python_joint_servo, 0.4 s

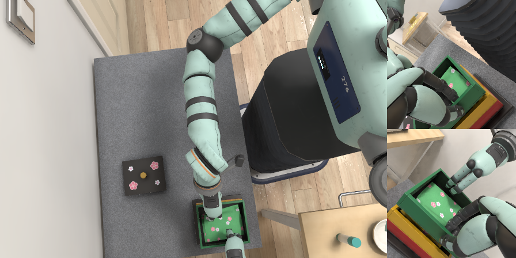R joints 73 4 -59 82 79 -77 22, 410 206 122, 0 0 -100, 15 99 0, 0, tips 13 35 103, 17 47 104, 3 48 104. L joints 62 94 -72 111 149 -66 -68, 384 313 123, 0 0 -100, 15 99 0, 0, tips 14 -34 104, 18 -47 105, 4 -47 103. Torso joints 210. Base. Camera 440 169 918, -3 -21 -98, -97 23 -2
right.servo_j([1.281, 0.078, -1.023, 1.433, 1.387, -1.349, 0.388])
right.gripper.move(0.000)
right.move_thumb(0.013, 0.035, 0.103)
right.move_index(0.017, 0.047, 0.104)
right.move_middle(0.003, 0.048, 0.104)
left.servo_j([1.075, 1.633, -1.265, 1.938, 2.595, -1.147, -1.192])
left.gripper.move(0.000)
left.move_thumb(0.014, -0.034, 0.104)
left.move_index(0.018, -0.047, 0.105)
left.move_middle(0.004, -0.047, 0.103)
torso.move(0.210)
base.move(0.000, 0.000, 0.000)

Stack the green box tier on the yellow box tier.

right.servo_j([1.273, 0.081, -1.030, 1.443, 1.374, -1.348, 0.404])
right.move_thumb(0.015, 0.050, 0.096)
right.move_index(0.017, 0.036, 0.099)
right.move_middle(0.003, 0.044, 0.102)
left.servo_j([1.073, 1.620, -1.266, 1.934, 2.588, -1.146, -1.193])
left.move_thumb(0.015, -0.049, 0.096)
left.move_index(0.017, -0.035, 0.099)
left.move_middle(0.004, -0.044, 0.102)
